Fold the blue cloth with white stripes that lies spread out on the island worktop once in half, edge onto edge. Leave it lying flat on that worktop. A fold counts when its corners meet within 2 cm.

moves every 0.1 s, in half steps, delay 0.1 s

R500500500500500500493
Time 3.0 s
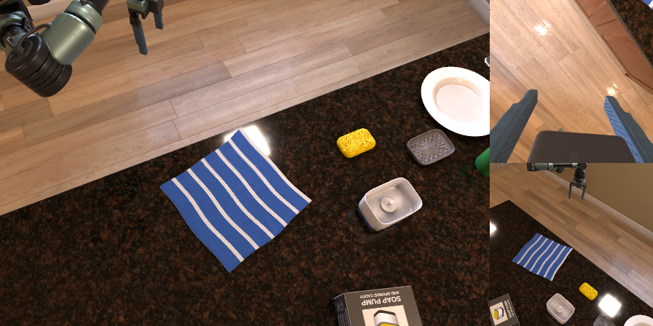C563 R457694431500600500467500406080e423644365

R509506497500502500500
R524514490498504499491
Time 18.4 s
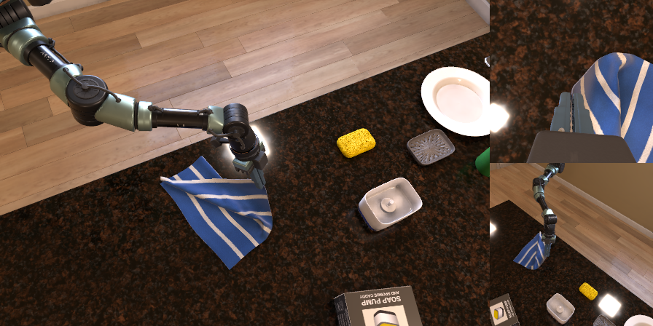C563 R529740354533593483449502414002e435674370

R465450423506496477500
R460466415508496474500
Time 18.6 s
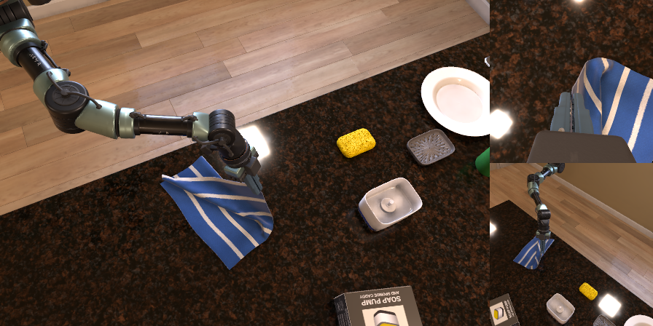C563 R526734346540590485451507413002e428671363

R458484409506494473500e408520450
R459500407506494473500e421534464
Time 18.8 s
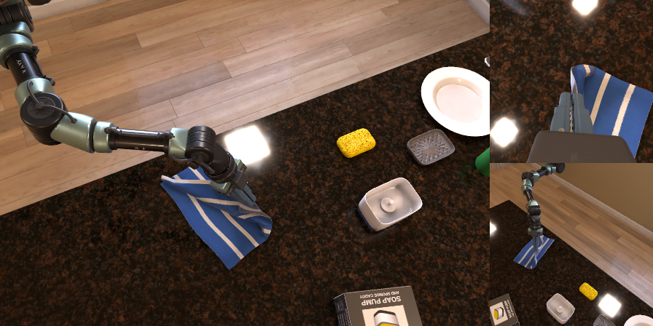C563 R521731336549586488453515413002e418672357

R459516410506496473500e430546475
R460528413505496475500
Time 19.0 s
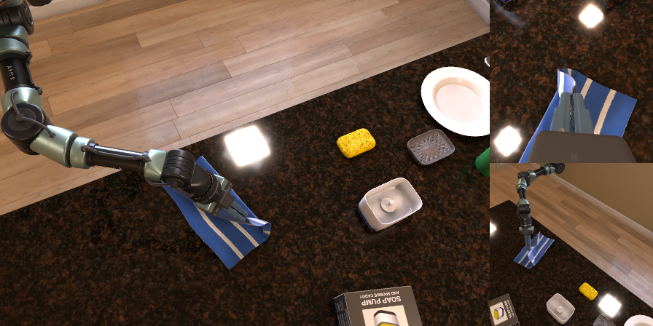C563 R517731326558581491457521412002e409676352

R465538423505496479500
R471540435502498482500
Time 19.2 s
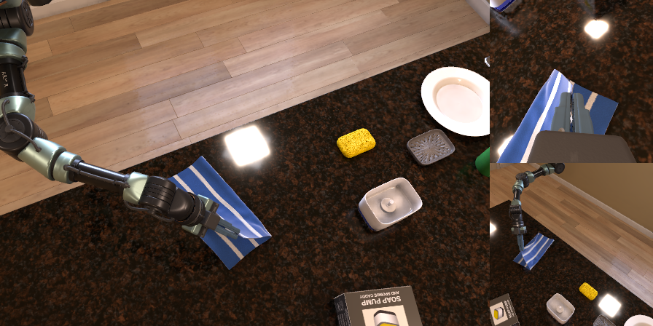C563 R512735317565575493460527412002e403681351

R480534455501498488500
R489524473
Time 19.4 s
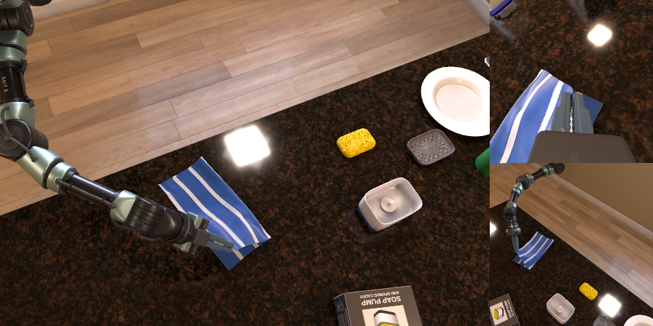C563 R510739310570571495463530412002e400687351

R496512488501500498500
hold
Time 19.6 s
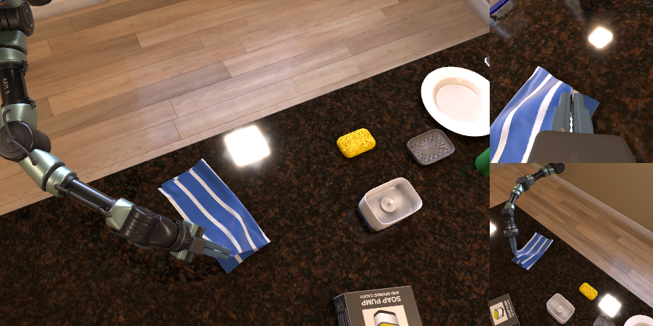C563 R509741308571571495464530412002e400690352

R500500500
hold
hold
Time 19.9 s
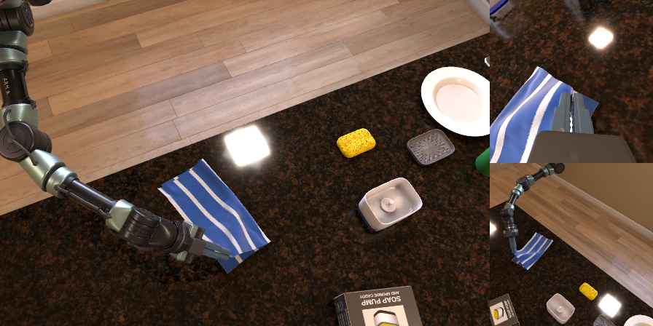C563 R509741308571570495464531412002e401690352

R499512490498500499500
R501526481
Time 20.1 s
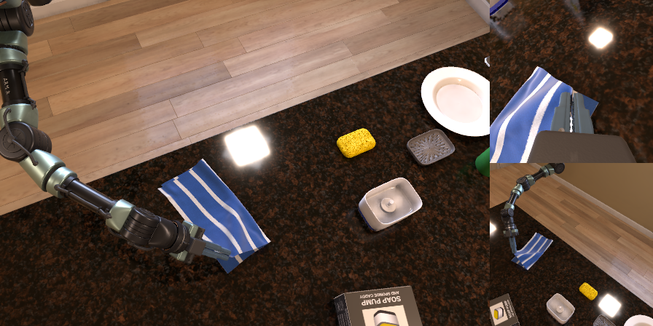C563 R509742307571570495464530412002e401691352

R502540479
R504546483
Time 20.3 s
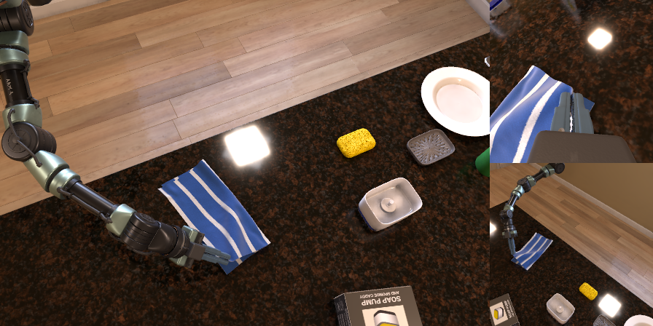C563 R509746305571570495464530412002e404693354

R504544491
R502534494500500500513
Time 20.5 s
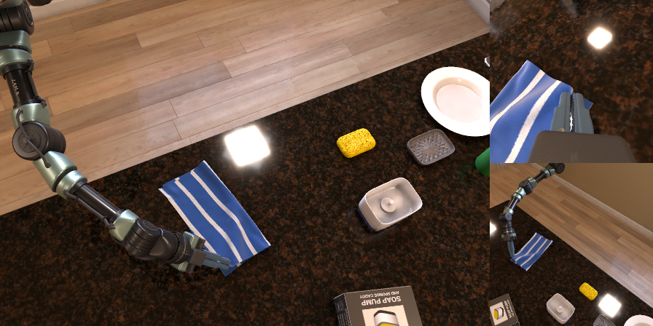C563 R509750304571570495464531412002e406694355

R499518497
R500506500
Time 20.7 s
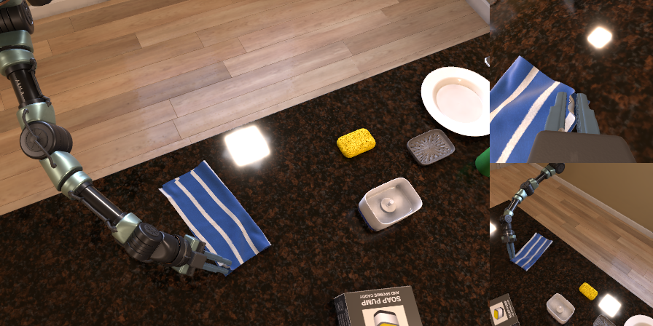C563 R509753303571570495464531412015e409695356

hold
hold
R498496499
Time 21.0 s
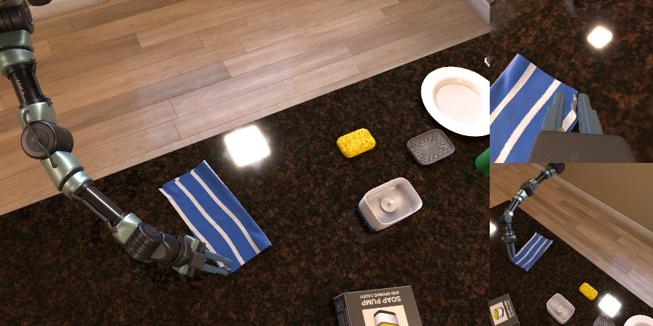C563 R509754303571570495464531412015e409695357

R494492501
R484484502
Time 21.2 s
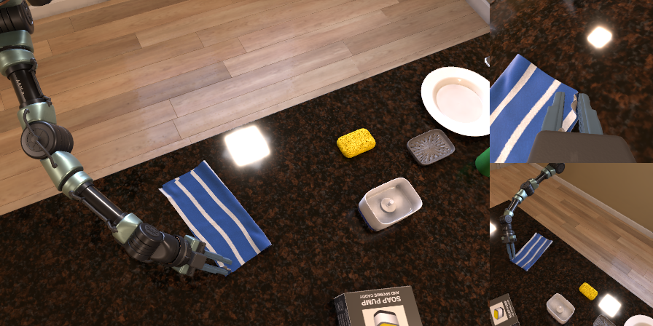C563 R509753303571570495464531412015e409695356

R474474502500500500515e451490479
R473458504
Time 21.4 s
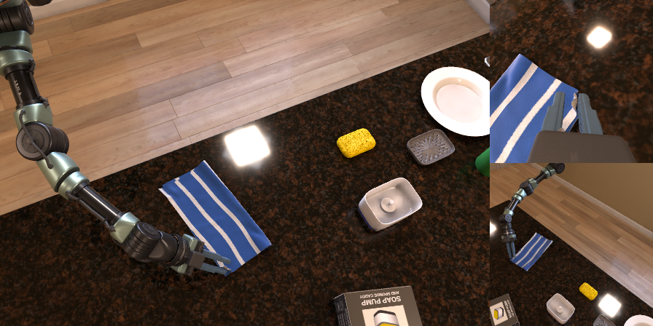C563 R508752303571570495464531412015e406695355

R476444510502500501523
R477428523503502509500
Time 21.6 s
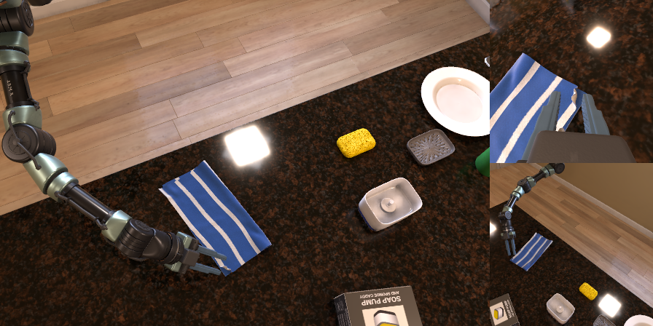C563 R505747304571570495464530412030e400693353

R474420535505504521511
R468426548507506529500e481420482
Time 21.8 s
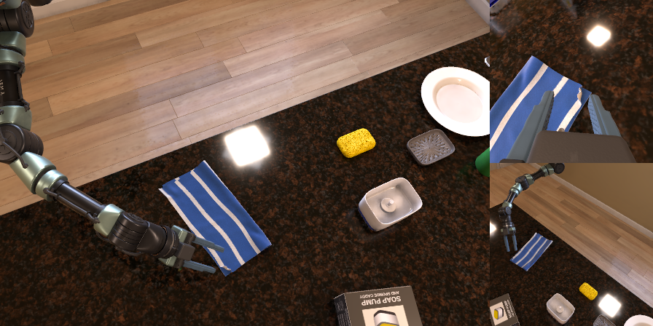C563 R502737307568573495461530413048e394685349

R465438556508508532511e489418488
R463450559508508534500
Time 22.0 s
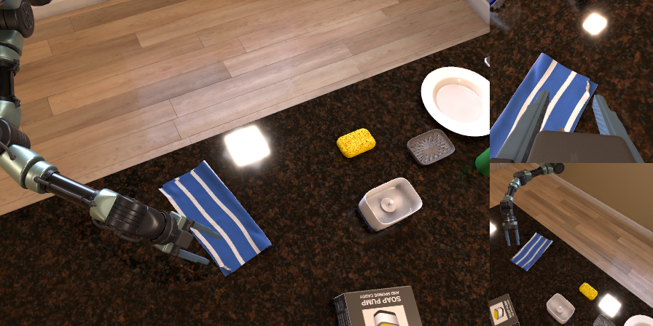C563 R498730313559581495456527415059e392676348

R460460560508508534510
R460466562508508534500
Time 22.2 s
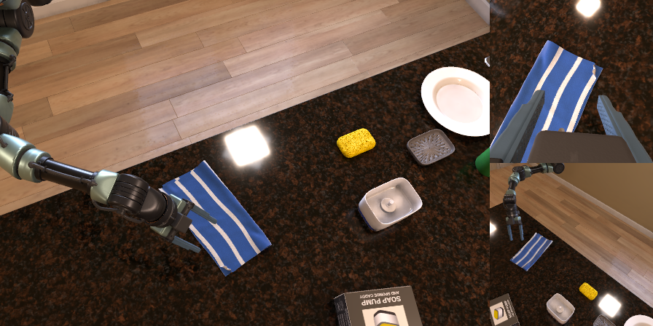C563 R494726317551586495451524416063e392673347

R459470564508508534507
R459474564509508533500e519452508
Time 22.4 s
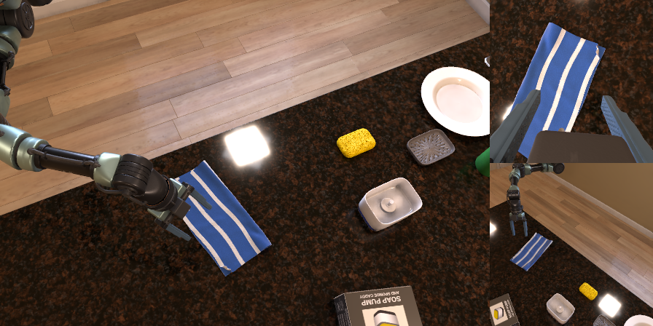C563 R490722324539592496445520419073e393667348

R458478566509508533500e520458509
R456482569508508534500e522464510
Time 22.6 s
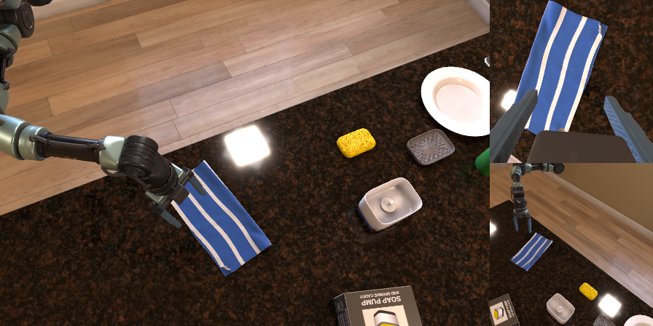C563 R484719333525597498439514422080e395660349

R454482572509508533500e518470510
R452486571509508530500e513474509
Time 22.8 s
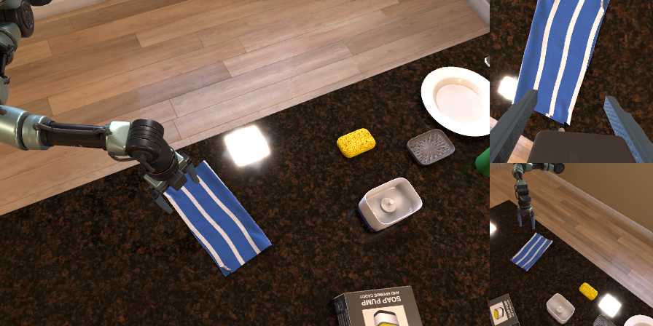C563 R479717340512599500435508424080e397656350

R455490564507506526500e507480507
R468492548505504518500e507486504
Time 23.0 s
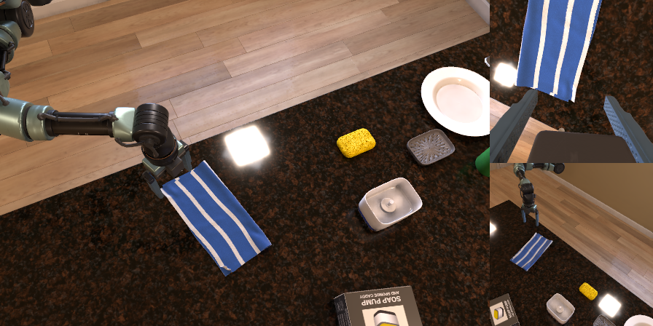C563 R475715346504600502433504426080e397655350

R482496531503502509500
R490500515
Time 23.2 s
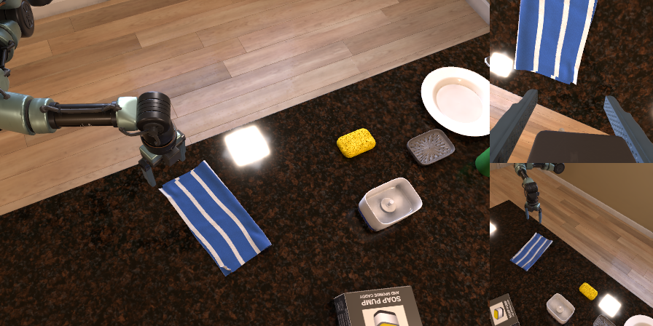C563 R471714351497600503431500427080e398653351

R498500503
hold
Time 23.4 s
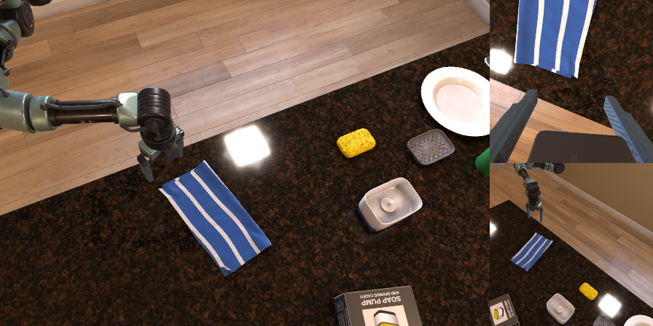C563 R470714353495600504431500427080e397653351

hold
R513504487499498497484
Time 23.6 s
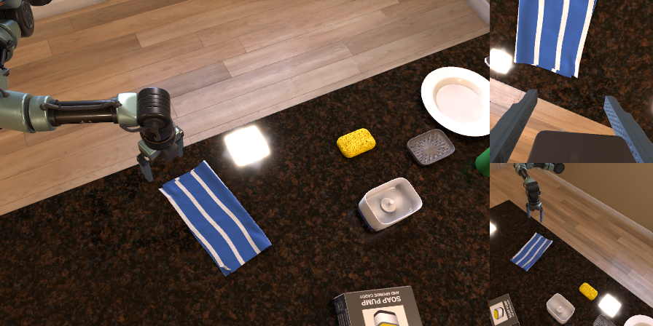C563 R470714353495600504431500427080e397653351

R526512472496496492468
R545522451488496485500
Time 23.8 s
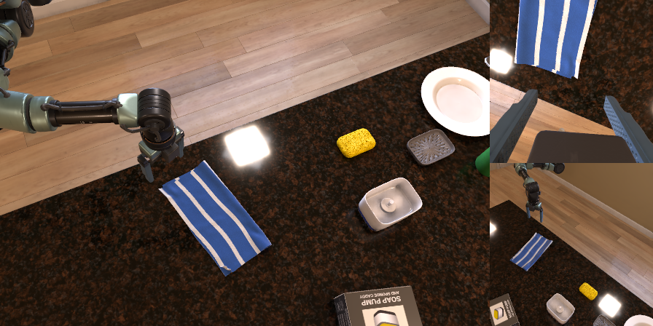C563 R472715351497600503432501427069e399654351

R562530433481494478471e510516499
R566534431477492473500e504518498
